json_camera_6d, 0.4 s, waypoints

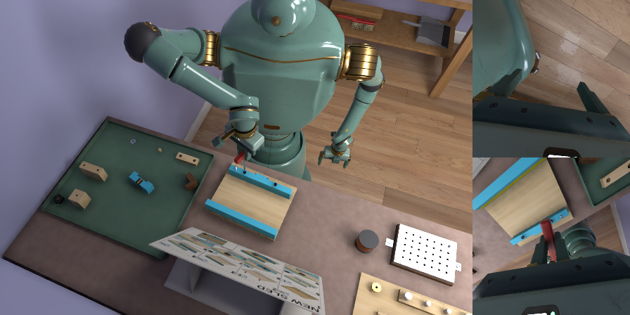R 26 -10 1052, 3 53 84, -73 -56 38, 15. L 467 31 1682, 3 53 85, 99 13 -12, 110. Base. Camera 1871, -3 -53 -85
{"right": {"position": [0.026, -0.010, 1.052], "rotation": [-0.680, 0.632, -0.372, -0.732, -0.562, 0.385], "gripper": 0.015}, "left": {"position": [0.467, 0.031, 1.682], "rotation": [0.169, -0.839, 0.517, 0.985, 0.127, -0.116], "gripper": 0.110}, "base": [0.000, 0.000, 0.000]}

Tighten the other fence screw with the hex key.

{"right": {"position": [0.034, -0.014, 1.036], "rotation": [-0.283, 0.816, -0.503, -0.959, -0.224, 0.176], "gripper": 0.000}, "left": {"position": [0.467, 0.031, 1.682], "rotation": [0.169, -0.839, 0.518, 0.985, 0.127, -0.116], "gripper": 0.110}, "base": [0.000, 0.000, 0.000]}
